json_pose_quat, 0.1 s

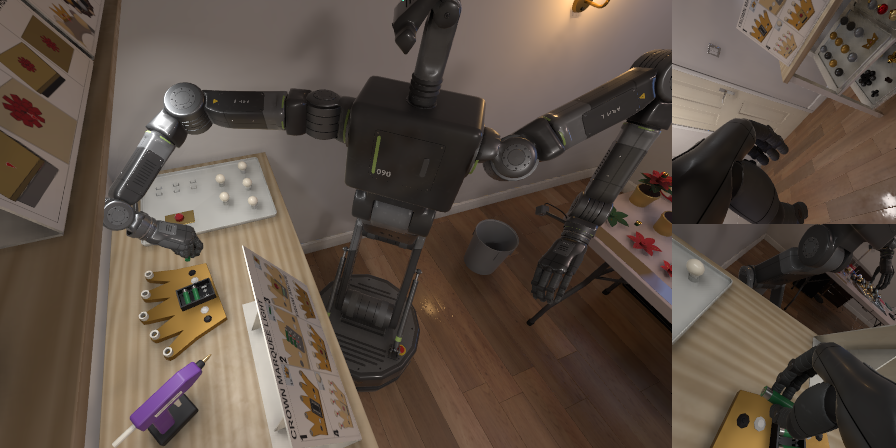R 320 -500 121, 0 1 -100, -54 84 1, 9, tips 15 34 124, 23 58 125, 6 59 125, -10 43 56, -22 41 51. L 113 433 163, 35 27 -89, -77 63 -11, 60, tips 15 -9 124, 21 -84 125, 4 -84 125, -12 -85 122, -27 -84 111. Base. Camera 720 31 896, -63 -18 -75, -33 94 5
{"right": {"position": [0.320, -0.500, 0.121], "rotation": [0.001, 0.283, -0.959, -0.003], "gripper": 0.009, "thumb": [0.015, 0.034, 0.124], "index": [0.023, 0.058, 0.125], "middle": [0.006, 0.059, 0.125], "ring": [-0.010, 0.043, 0.056], "little": [-0.022, 0.041, 0.051]}, "left": {"position": [0.113, 0.433, 0.163], "rotation": [0.225, -0.428, 0.874, 0.046], "gripper": 0.060, "thumb": [0.015, -0.009, 0.124], "index": [0.021, -0.084, 0.125], "middle": [0.004, -0.084, 0.125], "ring": [-0.012, -0.085, 0.122], "little": [-0.027, -0.084, 0.111]}, "base": [0.000, 0.000, 0.000]}

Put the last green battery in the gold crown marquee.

{"right": {"position": [0.350, -0.460, 0.103], "rotation": [0.001, 0.387, -0.922, 0.001], "gripper": 0.000, "thumb": [0.016, 0.048, 0.120], "index": [0.022, 0.050, 0.122], "middle": [0.006, 0.052, 0.123], "little": [-0.021, 0.041, 0.052]}, "left": {"position": [0.113, 0.433, 0.162], "rotation": [0.225, -0.428, 0.874, 0.045], "index": [0.021, -0.084, 0.126], "ring": [-0.012, -0.086, 0.122], "little": [-0.028, -0.087, 0.109]}}
